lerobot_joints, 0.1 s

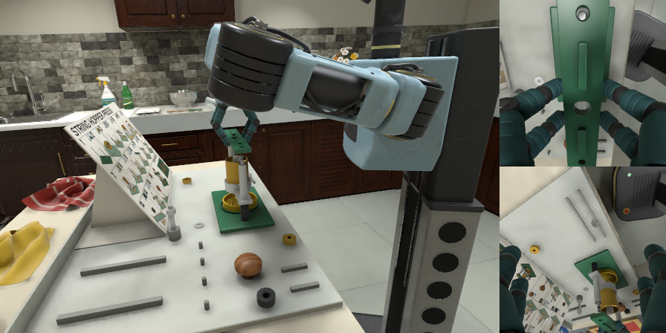R joints 98 58 -69 107 -70 102 62, 436 -201 250, 3 26 -97, -99 13 0, 112, tips 18 -66 131, 19 66 131, -19 66 131, -19 -66 131. L joints 107 36 -85 111 -72 99 -80, 395 88 205, 0 0 -100, -92 -39 0, 30, tips 18 23 131, 19 -23 131, -19 -23 131, -19 23 131. Torso joints 661. Base. Camera 229 754 377, 19 -92 -34, -98 -18 -4
{"right_j1.pos": 97.7, "right_j2.pos": 58.1, "right_j3.pos": -69.3, "right_j4.pos": 106.5, "right_j5.pos": -69.8, "right_j6.pos": 101.6, "right_j7.pos": 61.9, "right_grip.pos": 100, "right_thumb_x.pos": 18.4, "right_thumb_y.pos": -66.2, "right_thumb_z.pos": 130.8, "right_index_x.pos": 18.6, "right_index_y.pos": 66.1, "right_index_z.pos": 131.1, "right_middle_x.pos": -18.6, "right_middle_y.pos": 66.0, "right_middle_z.pos": 131.3, "right_ring_x.pos": -18.6, "right_ring_y.pos": -66.1, "right_ring_z.pos": 131.2, "left_j1.pos": 106.8, "left_j2.pos": 36.0, "left_j3.pos": -84.8, "left_j4.pos": 110.8, "left_j5.pos": -71.9, "left_j6.pos": 98.8, "left_j7.pos": -80.5, "left_grip.pos": 27, "left_thumb_x.pos": 18.2, "left_thumb_y.pos": 22.5, "left_thumb_z.pos": 130.7, "left_index_x.pos": 18.6, "left_index_y.pos": -23.4, "left_index_z.pos": 130.6, "left_middle_x.pos": -18.6, "left_middle_y.pos": -23.4, "left_middle_z.pos": 131.0, "left_ring_x.pos": -18.6, "left_ring_y.pos": 22.7, "left_ring_z.pos": 130.6, "t1.pos": 661.2, "forward.pos": 0.0, "left.pos": 0.0, "turn_left.pos": 0.0}

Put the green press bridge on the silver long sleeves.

{"right_j1.pos": 97.6, "right_j2.pos": 58.1, "right_j3.pos": -69.3, "right_j4.pos": 106.5, "right_j5.pos": -69.8, "right_j6.pos": 101.6, "right_j7.pos": 62.0, "right_grip.pos": 100, "right_thumb_x.pos": 18.4, "right_thumb_y.pos": -66.2, "right_thumb_z.pos": 130.8, "right_index_x.pos": 18.6, "right_index_y.pos": 66.2, "right_index_z.pos": 131.2, "right_middle_x.pos": -18.6, "right_middle_y.pos": 65.9, "right_middle_z.pos": 131.3, "right_ring_x.pos": -18.6, "right_ring_y.pos": -66.2, "right_ring_z.pos": 131.2, "left_j1.pos": 106.5, "left_j2.pos": 36.0, "left_j3.pos": -85.0, "left_j4.pos": 110.9, "left_j5.pos": -72.1, "left_j6.pos": 98.5, "left_j7.pos": -80.4, "left_grip.pos": 14, "left_thumb_x.pos": 18.0, "left_thumb_y.pos": 7.2, "left_thumb_z.pos": 125.7, "left_index_x.pos": 18.6, "left_index_y.pos": 1.2, "left_index_z.pos": 120.1, "left_middle_x.pos": -18.6, "left_middle_y.pos": 1.1, "left_middle_z.pos": 121.2, "left_ring_x.pos": -18.6, "left_ring_y.pos": -0.3, "left_ring_z.pos": 122.1, "t1.pos": 661.2, "forward.pos": 0.0, "left.pos": 0.0, "turn_left.pos": 0.0}
